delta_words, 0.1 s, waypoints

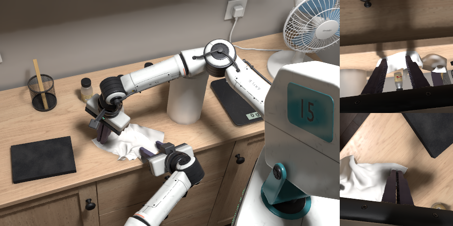R -120 1107 823, -15 98 10, -82 -18 54, 4. L 36 1104 792, -38 61 69, -88 0 -48, 46. Camera 1962, 7 76 65, 100 -9 0

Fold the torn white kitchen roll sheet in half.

R left 15 down 2 near 12 ccw 12 open 3 L right 13 down 1 away 5 tipaway 0 open 1
